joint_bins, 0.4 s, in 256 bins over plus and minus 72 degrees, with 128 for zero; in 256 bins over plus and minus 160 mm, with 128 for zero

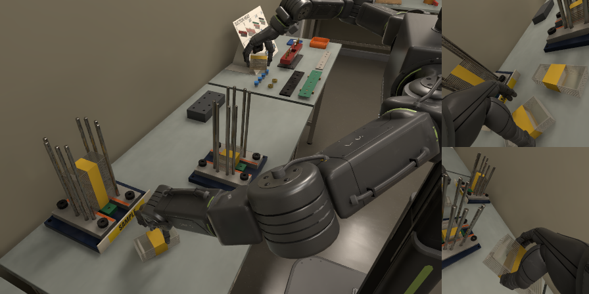R joints 88 61 -79 123 68 -72 46, 495 -182 314, 1 0 -100, 95 32 1, 50, tips 12 8 104, 20 71 105, 5 70 105, -8 35 47, -18 35 42. L joints 81 62 -116 79 114 -21 -32, 552 364 66, 0 0 -100, -86 51 0, 76, tips 12 5 105, 20 -84 105, 6 -84 105, -9 -33 55, -18 -33 50. Torso joints 845. Base. Camera 215 734 691, 33 -72 -61, -91 -42 1

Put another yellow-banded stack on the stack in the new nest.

146 115 115 126 130 123 147 110 128 128 128 128 128 128 128 128 128 128 128 128 128 128 128 129 128 128 128 128 128 129 241 128 128 128 128 128 128 128 128 128 128 128 128 128 128 128 126 128 128 128
